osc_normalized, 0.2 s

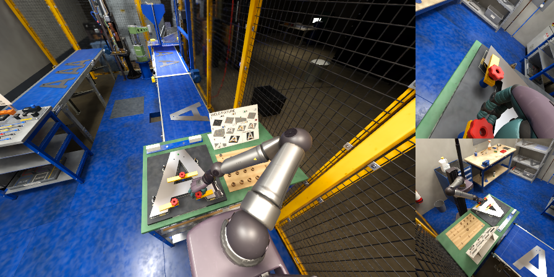R 341 86 89, 0 -1 -100, 8 100 -1, 33, tips 16 23 124, 24 71 125, 5 71 125, -10 43 56, -22 42 51. Base. Camera 19 129 895, 66 -20 -72, -29 -96 0

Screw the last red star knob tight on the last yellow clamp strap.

[0.005, 0.003, 0.004, 0.002, 0.000, -0.057, 0.48, -0.029, -0.202, 0.063, 0.016, 0.106, 0.031, 0.004, 0.101, 0.037, 0.000, 0.000, 0.000, 0.000, 0.000, 0.000, 0.000, 0.000, 0.000]
